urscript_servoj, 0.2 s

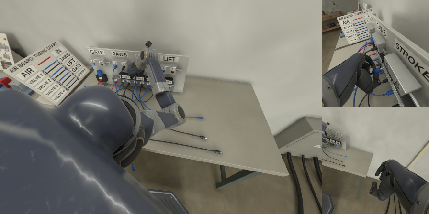R joints 85 85 -43 61 119 -109 -33, 381 -474 1271, 1 45 -90, 82 51 26, 10, tips 17 29 106, 18 64 108, 6 44 74, -10 40 66, -21 39 59. L joints 16 54 49 76 -63 -74 68, 406 673 1037, 33 27 -90, 64 -77 0, 2, tips 18 -34 106, 20 -58 108, 6 -45 62, -10 -43 55, -22 -43 50. Torso joints 658. Base. Head 50 50. Camera 83 58 1515, 41 49 -77, 77 -64 0
servoj([1.4827, 1.4799, -0.7578, 1.0717, 2.0834, -1.8999, -0.5706]) # right
rq_move(230) # right
set_thumb([0.017, 0.029, 0.106]) # right
set_index([0.018, 0.064, 0.108]) # right
set_middle([0.006, 0.044, 0.074]) # right
set_ring([-0.010, 0.040, 0.066]) # right
set_little([-0.021, 0.039, 0.059]) # right
servoj([0.2866, 0.9496, 0.8633, 1.3251, -1.1060, -1.2860, 1.1880]) # left
rq_move(249) # left
set_thumb([0.018, -0.034, 0.106]) # left
set_index([0.020, -0.058, 0.108]) # left
set_middle([0.006, -0.045, 0.062]) # left
set_ring([-0.010, -0.043, 0.055]) # left
set_little([-0.022, -0.043, 0.050]) # left
set_torso([0.658])
set_base([0.000, 0.000, 0.0000])
set_head([0.8722, 0.8716])

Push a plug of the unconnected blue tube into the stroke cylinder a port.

set_thumb([0.017, 0.030, 0.106]) # right
set_little([-0.022, 0.040, 0.059]) # right
servoj([0.3028, 0.9553, 0.8592, 1.2778, -1.1118, -1.2658, 1.2161]) # left
rq_move(255) # left
set_thumb([0.019, -0.043, 0.101]) # left
set_index([0.021, -0.047, 0.102]) # left
set_middle([0.006, -0.046, 0.062]) # left
set_ring([-0.010, -0.044, 0.055]) # left
set_base([0.000, 0.000, -0.0004])
set_head([0.8699, 0.8716])
